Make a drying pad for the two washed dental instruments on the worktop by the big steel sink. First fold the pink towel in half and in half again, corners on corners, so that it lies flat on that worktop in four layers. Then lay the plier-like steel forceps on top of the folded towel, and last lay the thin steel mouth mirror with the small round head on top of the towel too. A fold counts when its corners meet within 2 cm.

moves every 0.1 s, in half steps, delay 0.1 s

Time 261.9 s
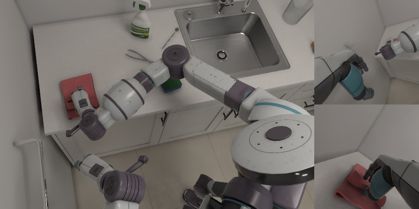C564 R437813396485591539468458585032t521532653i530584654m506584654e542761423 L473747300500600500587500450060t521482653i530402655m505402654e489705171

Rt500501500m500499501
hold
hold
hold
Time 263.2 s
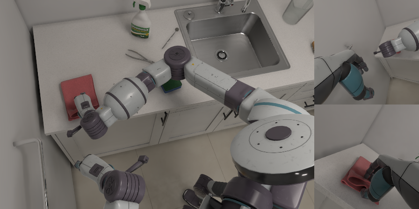C564 R443815385492598520465479591035t521530653i530586654m506586655e544764424 L473747300500600500587500450060t521482653i530402655m505402654e489706171

R514462483481500492500e503492506
R505452496480500491500e501472514
R499458502481500492500e499462515
R498470504487500495500e498466512
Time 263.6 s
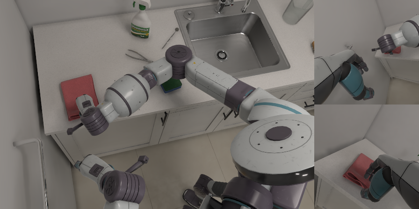C564 R446806380498600505464495593035t521530653i530586654m506586655e545760426 L473747300500600500587500450060t521482653i530402655m505402654e489705171

R499484502493502496500e499480506
hold
hold
hold
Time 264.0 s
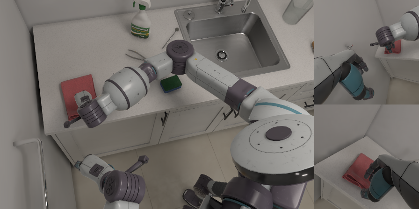C564 R446803380500600500465500594035t521530653i530586654m506586655e545757427 L473747300500600500587500450060t521482653i530402655m505402654e489705171

R502502501504498502500t500497500i500503500m500504499e500490504
R505504503507498504500t500493500i500507500m500507499e501480507
R512508504513498505500t500490500i500510500m500510500e500472509
R514512503519496508500t500489500i500511500m500511500e501478507
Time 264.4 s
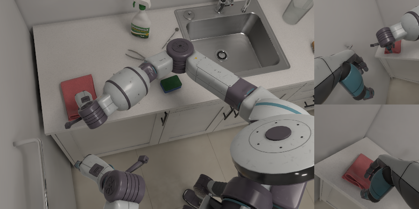C564 R447804381499600503464497593041t521527653i530589654m506589654e545755428 L473747300500600500587500450060t521482653i530402655m505402654e489706171

R516516504522496510500t500489500i500511500m500511500e503492504
R518516505522496510500t500492500e502498501
R518518505522496510500
R518518505523496508500
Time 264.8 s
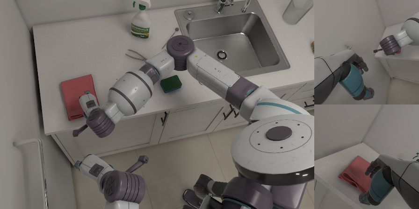C564 R450807383491598520462478590068t521514653i530602654m506603654e545753429 L473747300500600500587500450060t521482653i530402655m505402654e489705171

R517516507522496510500
R515516506520496509500
R511518508515498506500
R508516511507498504500
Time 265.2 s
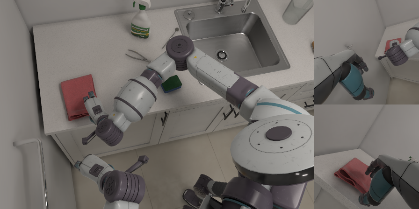C564 R453810384485593533462463585069t521513653i530603654m506603654e546753429 L473747300500600500587500450060t521482653i530402655m505402654e489705171

R504514514504500502500
R500510513
R497506514
R494502515e503490506
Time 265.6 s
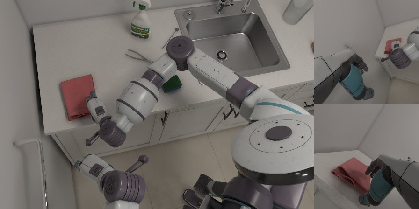C564 R454813387483591537462459583069t521513653i530603654m506603654e547754430 L473747300500600500587500450060t521482653i530402655m505402654e489705171

R494500515
R495498513
R495496513
R493494512
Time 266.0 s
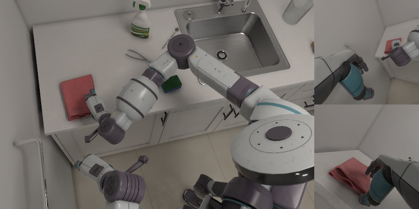C564 R453813390483591537462459583069t521513653i530603654m506603654e548753431 L473747300500600500587500450060t521482653i530402655m505402654e489705171

R495498509
R499500506
R500498504
R499498502
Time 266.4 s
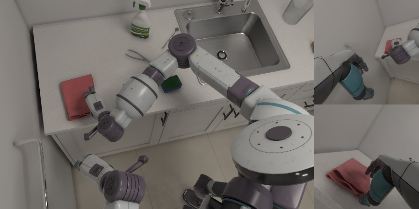C564 R452813392483591537462459583069t521513653i530603654m506603654e548752432 L473747300500600500587500450060t521482653i530402655m505402654e489705171

hold
hold
R502500496
R502498492
R504496488498500499500
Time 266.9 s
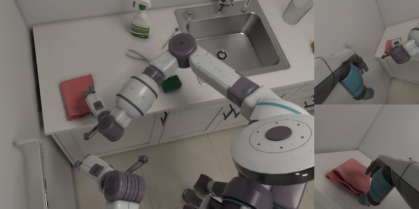C564 R452812392483591537462459583069t521513653i530603654m506603654e548752432 L473747300500600500587500450060t521482653i530402655m505402654e489705171

R506492485496500498500
R505486487495500497500
R503480490493500496500
R502482496493500496500
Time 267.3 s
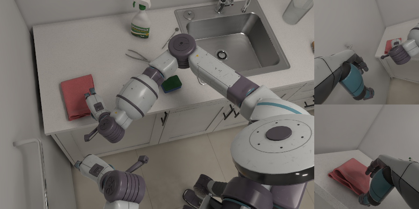C564 R453811389484592535462462584069t521513653i530603654m506603654e548752432 L473747300500600500587500450060t521482653i530402655m505402654e489705171

R501488498495500497500
R500496500496500498500
hold
hold
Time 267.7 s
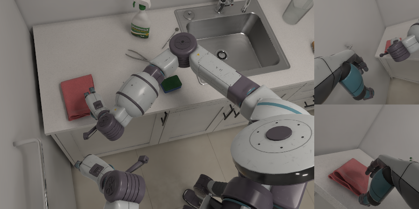C564 R453808388486594531461466585069t521513653i530603654m506603654e549752432 L473747300500600500587500450060t521482653i530402655m505402654e489705171

hold
R500498500
Rt500497501i499504501m500494499e497492501
Rt500489501i497512501m501475487
Rt501483501i494521500m502459466
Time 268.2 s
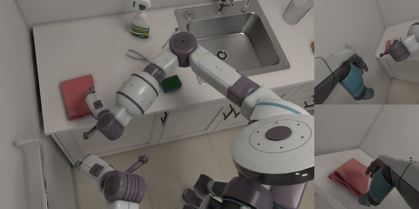C564 R453808389486594531461466585071t521509654i529608655m506594651e548751432 L473747300500600500587500450060t521482653i530402655m505402654e489706171

Rt500480499i493520498m502460449
Rt500483497m503479457
Rt500490498i498505498m502492474
Ri499502499m500498490
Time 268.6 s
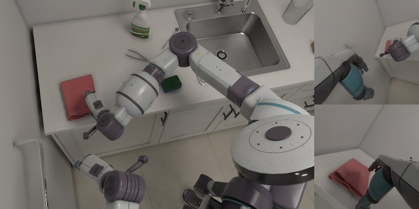C564 R453808389486594531461466585082t521489653i522628654m508556600e548751432 L473747300500600500587500450060t521482653i530402655m505402654e489706171

Rm500499495
hold
R503502504t500502501i500498501
R509502516498504499500t500505501i500495500
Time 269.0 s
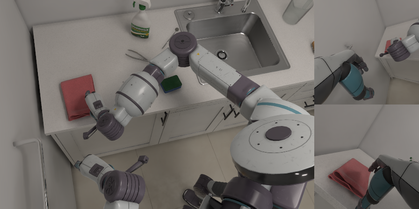C564 R453808389486594531461466585083t522486652i522626654m508555593e548751432 L473747300500600500587500450060t521482653i530402655m505402654e489706171

R520502534496510498500t500509501i500492500
R537502558495518497500t500511501i500490500e539502533
R552502580492522498500t500512501i500490500e554500543
R558500595490526497500i500490500e566502550
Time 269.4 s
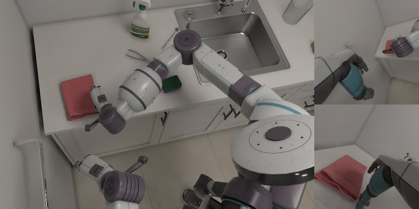C564 R461808400491595528471470591066t522498655i522613655m508555593e557751439 L473747300500600500587500450060t521482653i530402655m505402654e489705171

R562504600488528496500i500489498e567496548
R563504602488530496500t500501498i500489492e562456549
R563504602488530496500t499504499i501490487e556418548
R563500602489530499500t500508499i503491483e560430544
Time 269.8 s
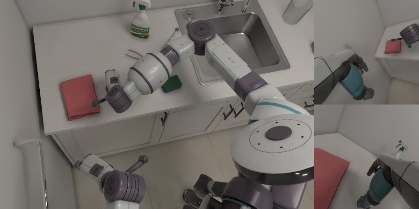C564 R474810419497597522488478597054t522503654i522599650m508555593e568748447 L473747300500600500587500450060t521482653i530402655m505402654e489705171

R564500601489530499500t500509499i501497492e572470539
R564502601489530499500t501510493i501497494e577494535
R566504602489528499500t502511485e579498531
R566506602488528501500t502511482e580500529
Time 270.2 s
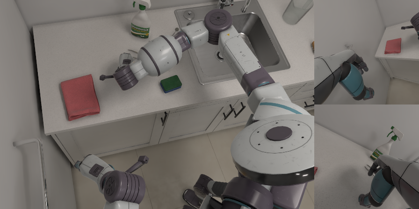C564 R488810441501599514510486599038t523515650i524593637m508555593e583739456 L473747300500600500587500450060t521482653i530402655m505402654e489705171

R562502600488528501500t500507493i500498499e577498526
R560502594490528501500t499507501i501492498m500500497e571498520
R554500584492524502500t500500497i500500499m500499500e562496515
R541504563495518502500t501501498i500499500m500499500e544498510
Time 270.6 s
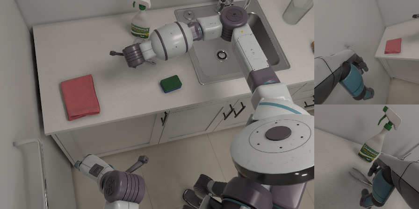C564 R502811461501600505530495595025t523526640i525587634m508555591e600739461 L473747300500600500587500450060t521482653i530402655m505402654e489706171

R526504539497512501500t501498495i499504501m500500502
R510500519
Rt500500497
R498500499500500500500i500501500
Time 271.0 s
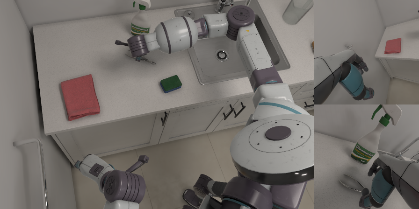C564 R507811469501600503537497593028t524524634i525591635m508554593e607739463 L473747300500600500587500450060t521482653i530402655m505402654e489706171

hold
R500502500
R501508498
R499518497
R498530495500502500500
